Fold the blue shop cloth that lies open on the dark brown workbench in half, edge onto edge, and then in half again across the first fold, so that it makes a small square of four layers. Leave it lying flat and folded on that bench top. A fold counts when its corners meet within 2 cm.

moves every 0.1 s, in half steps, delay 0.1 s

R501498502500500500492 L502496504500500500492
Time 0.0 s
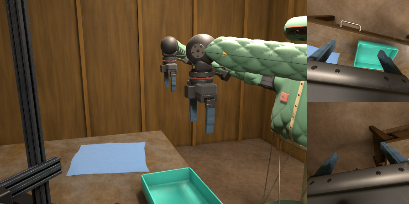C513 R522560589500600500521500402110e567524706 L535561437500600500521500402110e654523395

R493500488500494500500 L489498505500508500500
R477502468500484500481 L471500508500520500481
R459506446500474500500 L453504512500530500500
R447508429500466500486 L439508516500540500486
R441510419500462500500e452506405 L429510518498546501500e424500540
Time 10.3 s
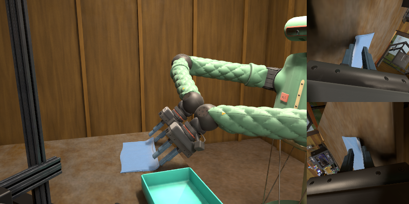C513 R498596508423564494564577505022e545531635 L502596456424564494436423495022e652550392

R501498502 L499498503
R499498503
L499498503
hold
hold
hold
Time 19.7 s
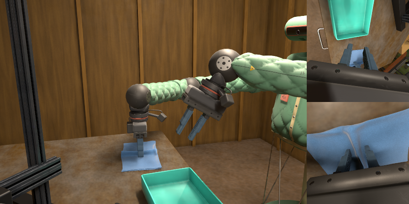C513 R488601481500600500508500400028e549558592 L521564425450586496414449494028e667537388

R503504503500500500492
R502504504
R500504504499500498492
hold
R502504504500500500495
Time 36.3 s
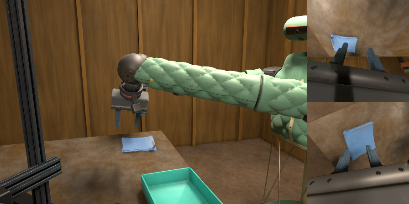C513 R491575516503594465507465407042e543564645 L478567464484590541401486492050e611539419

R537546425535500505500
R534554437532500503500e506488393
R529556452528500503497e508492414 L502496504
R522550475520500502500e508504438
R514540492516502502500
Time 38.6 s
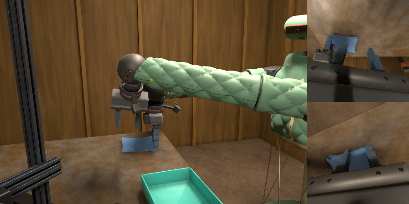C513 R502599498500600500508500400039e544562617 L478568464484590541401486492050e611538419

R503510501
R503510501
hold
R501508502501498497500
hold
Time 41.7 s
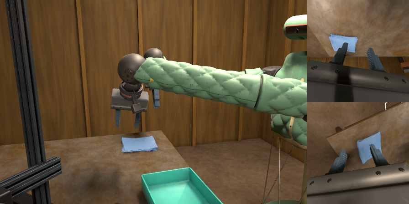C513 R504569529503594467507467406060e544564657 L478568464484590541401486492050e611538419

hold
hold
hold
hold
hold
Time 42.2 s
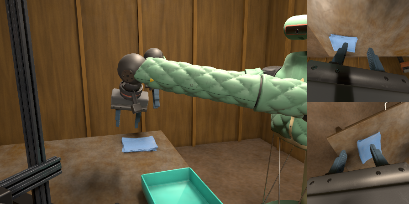C513 R504569529503594467507467406060e544564657 L478567464484590541401486492050e611538419

done
